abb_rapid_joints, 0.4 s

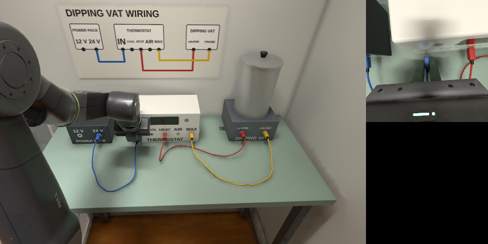R joints -24 18 102 4 35 -8, 505 140 54, 37 21 -91, 49 -87 0, 12. Torso joints 283. Camera 43 -270 593, 71 35 -61, 45 -89 2
MoveAbsJ [-24.4,18.3,102.3,4.1,34.6,-8.0], vmax, fine, tool0;
g_MoveTo 11.9;
Set_torso [283.3];

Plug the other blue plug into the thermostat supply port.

MoveAbsJ [-24.4,18.7,101.8,4.1,34.8,-8.0], vmax, fine, tool0;
g_MoveTo 0.0;
